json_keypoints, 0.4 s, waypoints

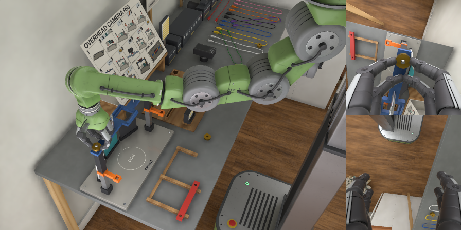R 84 -368 191, 0 0 -100, 98 17 0, 126, tips 18 -74 147, 18 74 147, -18 74 147, -18 -74 147. L 586 438 277, 1 0 -100, 98 20 0, 21, tips 19 18 146, 18 -20 146, -18 -5 141, -18 5 141. Base. Camera 89 952 1133, 29 -62 -73, -90 -43 0
{"right": {"points": [84.9, -367.6, 311.5, 12.4, -380.3, 191.8, 156.3, -355.0, 191.1], "thumb": [18.4, -73.8, 146.7], "index": [18.4, 73.7, 146.7], "middle": [-18.4, 73.7, 146.7], "ring": [-18.4, -73.7, 146.7]}, "left": {"points": [585.3, 437.8, 397.3, 606.1, 441.8, 277.4, 565.7, 433.4, 277.2], "thumb": [18.5, 17.6, 146.0], "index": [18.4, -19.7, 145.8], "middle": [-18.4, -5.2, 141.3], "ring": [-18.4, 5.2, 141.2]}, "base": [0.0, 0.0, 0.000]}

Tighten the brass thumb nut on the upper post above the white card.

{"right": {"points": [85.0, -368.1, 311.4, 12.6, -380.8, 191.8, 156.4, -355.5, 191.1], "middle": [-18.4, 73.6, 146.7], "ring": [-18.4, -73.6, 146.7]}, "left": {"points": [582.6, 437.8, 400.3, 596.6, 438.3, 280.3, 569.4, 436.4, 280.2], "thumb": [18.1, -4.9, 135.3], "index": [18.9, 12.9, 130.5], "middle": [-18.4, 11.7, 131.7], "ring": [-18.4, -11.2, 131.6]}, "base": [0.1, -0.5, 0.000]}
